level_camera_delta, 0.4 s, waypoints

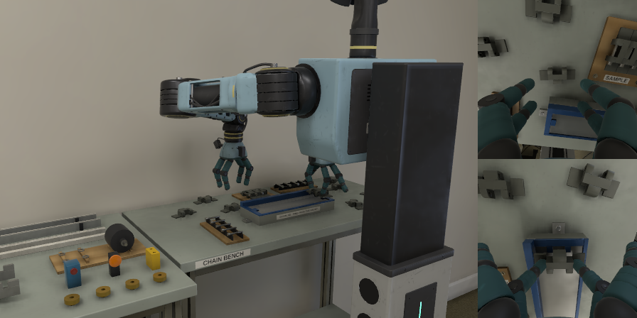R 273 419 1467, 1 100 0, 52 0 -85, 112, tips 19 -92 115, 19 92 115, -19 30 133, -19 -23 133. L -16 392 1420, 0 100 0, 76 0 65, 61, tips 19 39 131, 19 -39 131, -19 -39 131, -19 39 131. Base. Camera 483, 0 22 98, 100 -1 0

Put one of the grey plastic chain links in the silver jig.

R499509500499499501500t500500499i500500500m500490498r500510498 L500500500500500500501t500500500i500500500m500500500r500500500 B500500500
